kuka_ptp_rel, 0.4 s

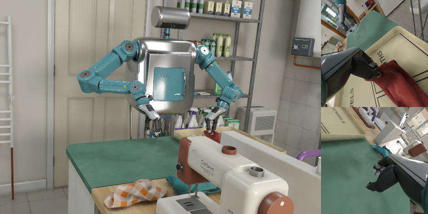R joints 35 56 -47 115 40 -61 34, 463 -249 958, 0 0 -100, 96 29 0, 36, tips 15 22 124, 21 72 126, 4 72 126. L joints 38 35 -47 103 -114 74 145, 408 122 928, -1 9 -100, -16 98 9, 1, tips 14 -35 126, 21 -51 126, 3 -52 125. Torso joints 403. Base. Camera 1827 -894 1417, -87 44 -21, 43 90 7

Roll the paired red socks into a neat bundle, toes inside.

R: GRIP(35.4)
L: PTP_REL {A1 -0.39, A2 6.12, A3 5.42, A4 5.60, A5 8.23, A6 1.38, A7 -1.41}
L: GRIP(0.0)
